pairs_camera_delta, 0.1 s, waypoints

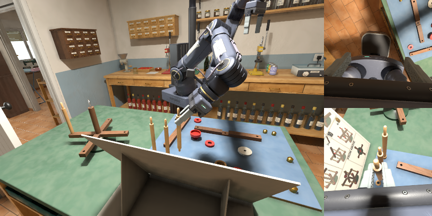R 59 43 524, -65 66 39, 11 -42 90, 15. L 453 -387 745, 7 91 42, -79 31 -53, 110. Base. Camera 459, -7 -91 -42

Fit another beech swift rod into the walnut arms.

R: position x=-41 y=-40 z=+34 rotation rx=+0.4 ry=+0.2 rz=+0.7 grip=-15 | L: position x=+0 y=+0 z=+0 rotation rx=-0.1 ry=+0.0 rz=+0.0 | base forward=+0 left=-1 turn_left=+0.0
